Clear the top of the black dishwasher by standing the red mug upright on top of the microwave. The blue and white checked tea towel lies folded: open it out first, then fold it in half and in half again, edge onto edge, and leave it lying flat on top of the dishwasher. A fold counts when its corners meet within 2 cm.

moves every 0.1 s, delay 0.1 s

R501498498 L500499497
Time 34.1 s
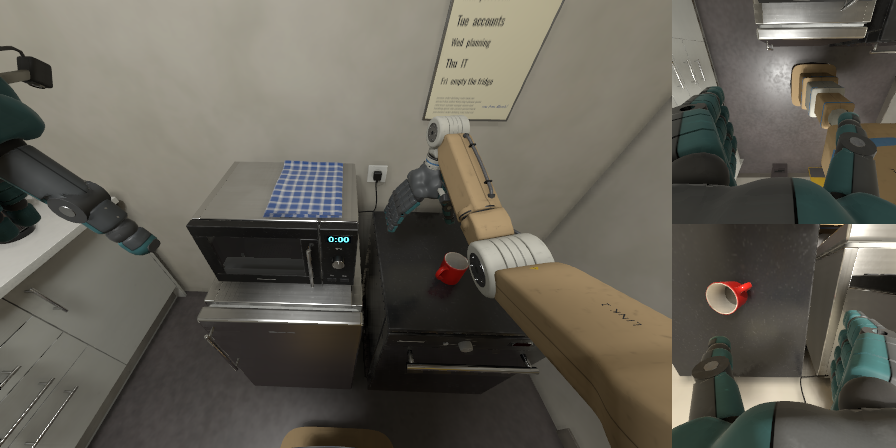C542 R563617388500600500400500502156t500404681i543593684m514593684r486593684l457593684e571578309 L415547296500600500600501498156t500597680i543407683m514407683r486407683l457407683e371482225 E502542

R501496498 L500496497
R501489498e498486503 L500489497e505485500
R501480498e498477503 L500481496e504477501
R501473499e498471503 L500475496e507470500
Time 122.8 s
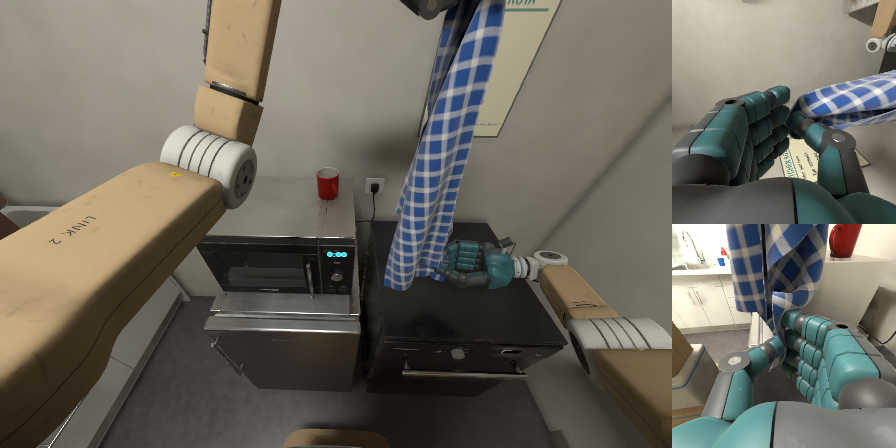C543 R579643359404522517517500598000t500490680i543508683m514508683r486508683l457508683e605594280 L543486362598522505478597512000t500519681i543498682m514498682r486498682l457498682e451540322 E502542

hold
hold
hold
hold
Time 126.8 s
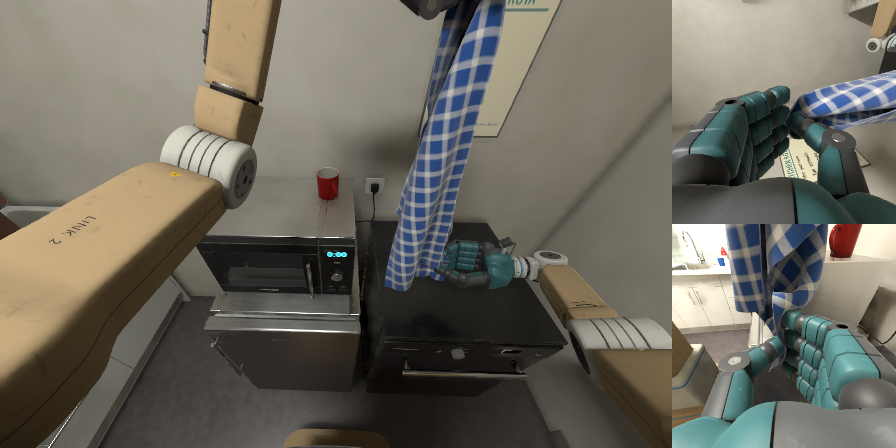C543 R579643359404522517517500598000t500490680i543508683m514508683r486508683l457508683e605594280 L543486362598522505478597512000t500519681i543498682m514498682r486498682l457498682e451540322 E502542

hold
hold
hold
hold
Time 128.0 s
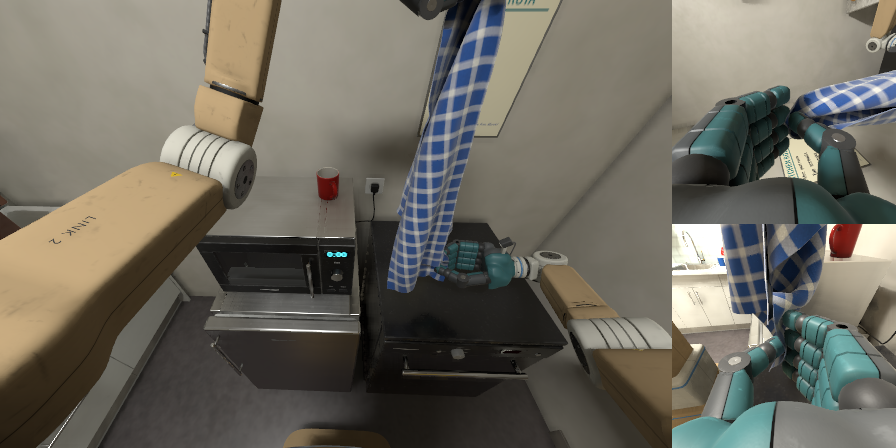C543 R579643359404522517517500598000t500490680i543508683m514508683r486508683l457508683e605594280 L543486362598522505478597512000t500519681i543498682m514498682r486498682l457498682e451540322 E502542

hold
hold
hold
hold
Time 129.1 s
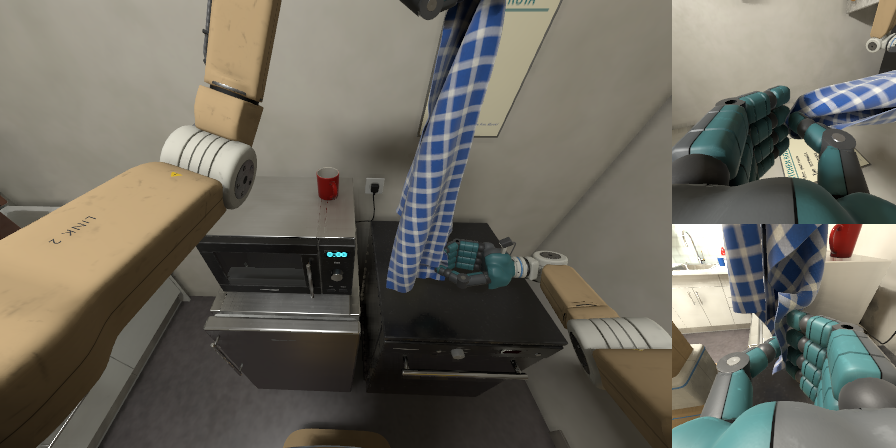C543 R579643359404522517517500598009t500485680i543520684m514520684r486520684l457520684e605594280 L543486362598522505478597512000t500519681i543498682m514498682r486498682l457498682e451540322 E502542

Rt500465500m500525499r500525499
Rt500476499i500514499m500514499r500514499l500514499
hold
Rt500492499
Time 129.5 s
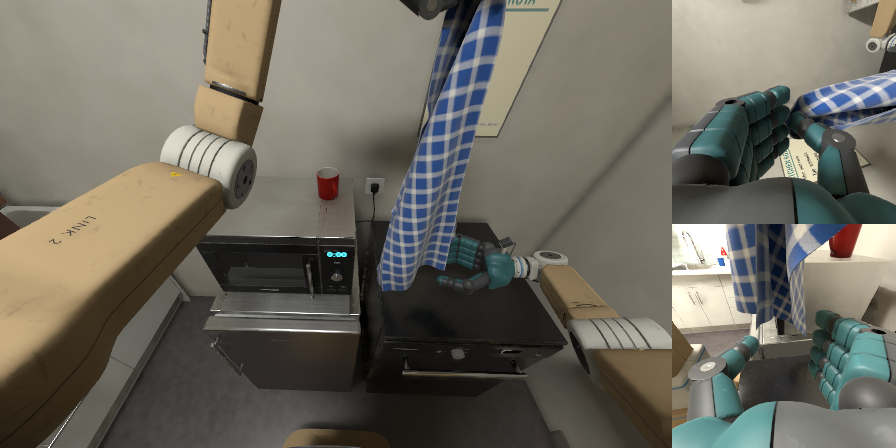C543 R579643359404522517517500598082t500446681i543554684m514554684r486554684l457554684e605594280 L543486362598522505478597512000t500519681i543498682m514498682r486498682l457498682e451540322 E502542

hold
hold
hold
hold
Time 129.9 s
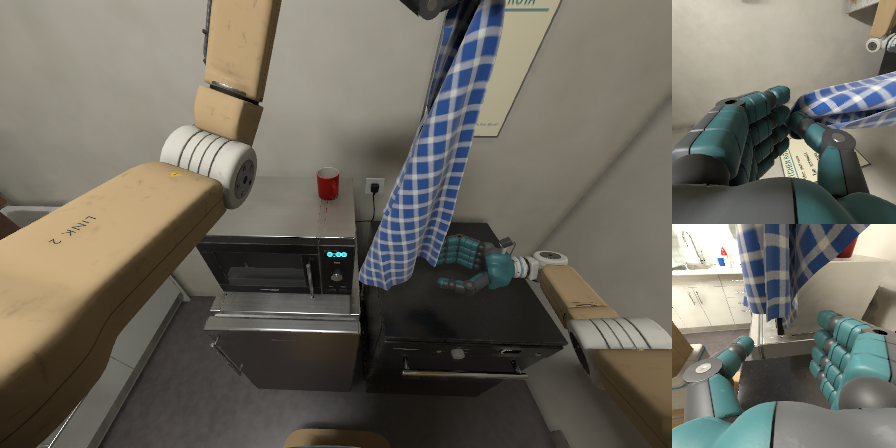C543 R579643359404522517517500598089t500441680i543556684m514556684r486556684l457556684e605594280 L543486362598522505478597512000t500519681i543498682m514498682r486498682l457498682e451540322 E502542

hold
hold
hold
R498495496
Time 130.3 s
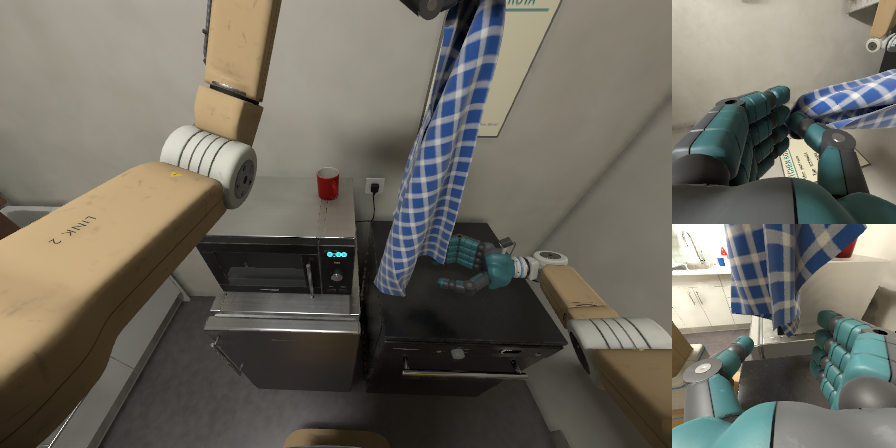C543 R579643359404522517517500598090t500441680i543556684m514556684r486556684l457556684e605594280 L543486362598522505478597512000t500519681i543498682m514498682r486498682l457498682e451540322 E502542

R503491492
R510487488
R514484487
R515483487
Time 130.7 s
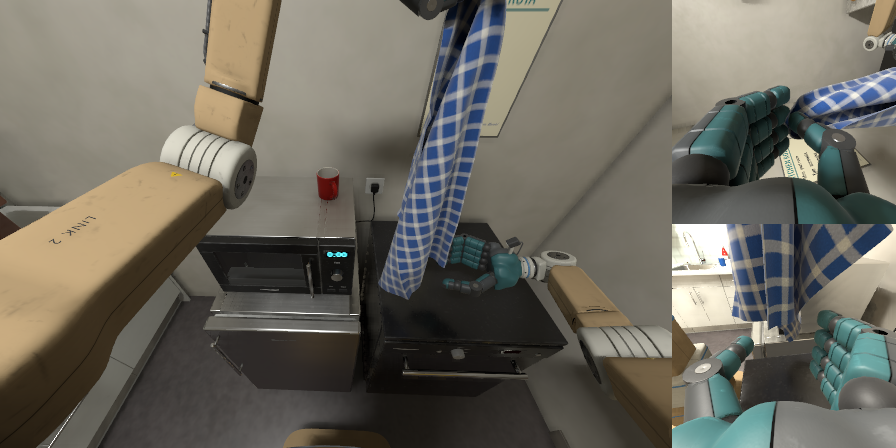C543 R582640356404522517517500598090t500441680i543556684m514556684r486556684l457556684e607595276 L543486361598522505478597512000t500519681i543498682m514498682r486498682l457498682e451540322 E502542

R513482489
R512481490
R509479492
R509478492
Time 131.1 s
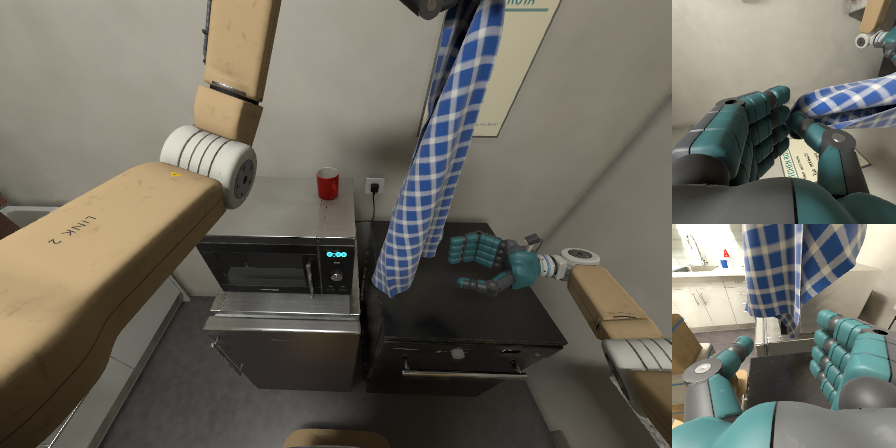C543 R589633353404522517517500598090t500441680i543556684m514556684r486556684l457556684e612594272 L543486362598522505478597512000t500519681i543498682m514498682r486498682l457498682e451540322 E502542

R509478492
R509479493
R505485495
hold
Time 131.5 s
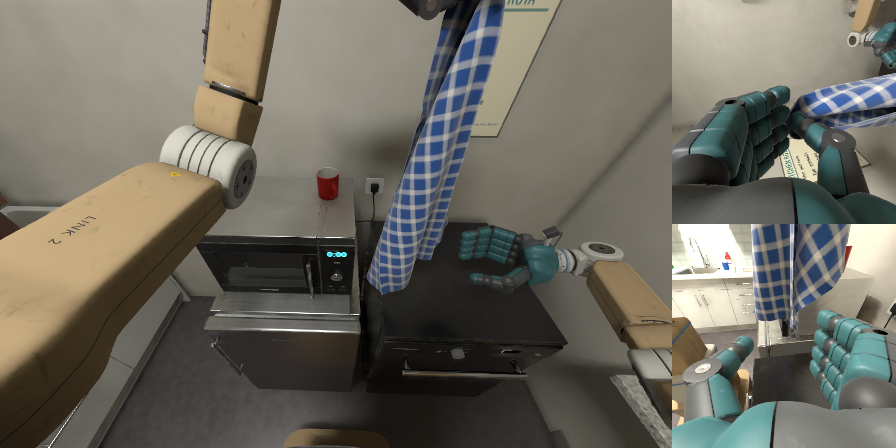C542 R593625351404523517518500598090t500441680i543556684m514556684r486556684l457556684e617592267 L543486362598522505478597512000t500519681i543498682m514498682r486498682l457498682e451540322 E502542

hold
hold
hold
R498497497
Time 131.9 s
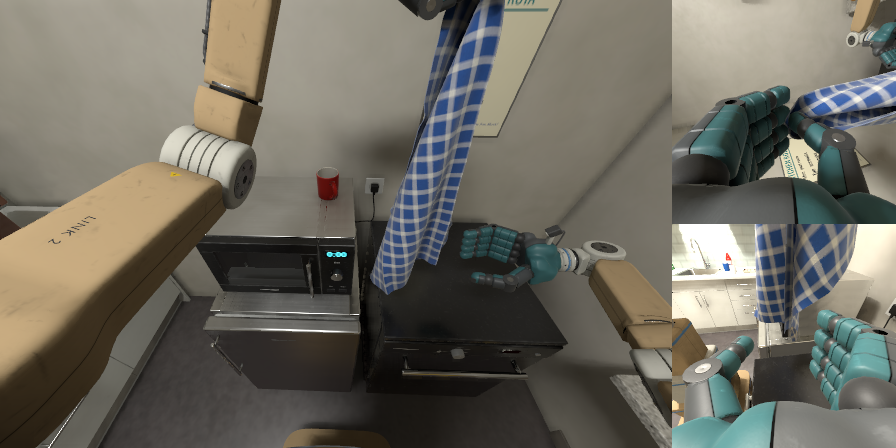C543 R593625351404522517517500598090t500441680i543556684m514556684r486556684l457556684e618591267 L543486362598522505478597512000t500519681i543498682m514498682r486498682l457498682e451540322 E502542

R499498497
hold
hold
hold
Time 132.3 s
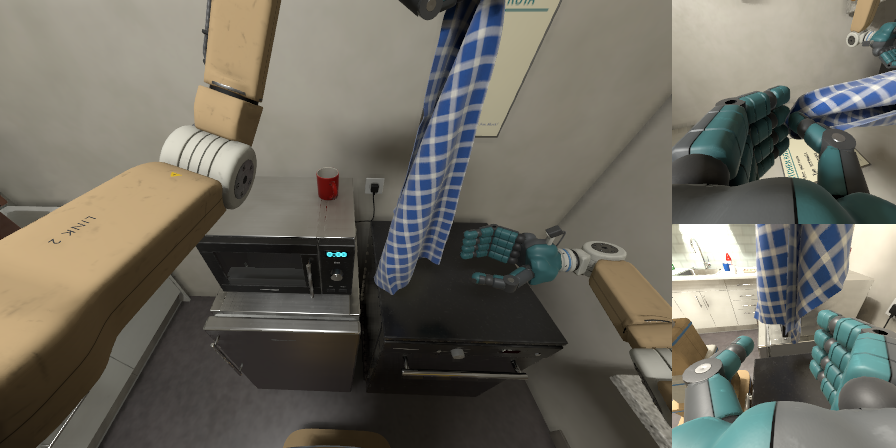C542 R593625351404522517517500598090t500441680i543556684m514556684r486556684l457556684e618591267 L543486362598522505478597512000t500519681i543498682m514498682r486498682l457498682e451540322 E502542

hold
hold
hold
hold
